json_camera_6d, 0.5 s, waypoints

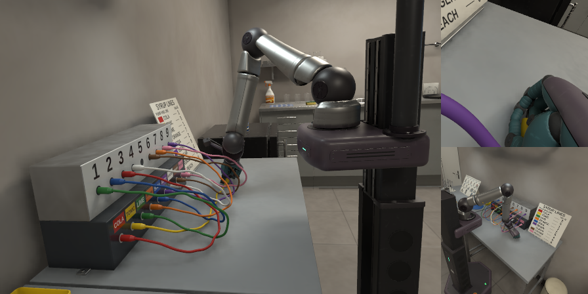R 11 145 1308, -25 92 30, 29 -22 93, 0, tips 17 41 106, 19 50 107, 7 45 63, -10 43 56, -22 42 51. Base. Camera 416, -7 -97 -21
{"arm": {"position": [0.011, 0.145, 1.308], "rotation": [-0.924, -0.322, 0.207, 0.286, -0.223, 0.932], "gripper": 0.000, "thumb": [0.017, 0.041, 0.106], "index": [0.019, 0.050, 0.107], "middle": [0.007, 0.045, 0.063], "ring": [-0.010, 0.043, 0.056], "little": [-0.022, 0.042, 0.051]}, "base": [0.000, 0.000, 0.000]}

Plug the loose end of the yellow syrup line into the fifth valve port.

{"arm": {"position": [0.087, 0.144, 1.266], "rotation": [-0.839, -0.268, 0.473, 0.531, -0.216, 0.819], "gripper": 0.000, "thumb": [0.020, 0.058, 0.094], "index": [0.023, 0.035, 0.096], "middle": [0.007, 0.045, 0.063], "ring": [-0.010, 0.043, 0.056], "little": [-0.021, 0.041, 0.051]}, "base": [0.000, 0.000, 0.000]}
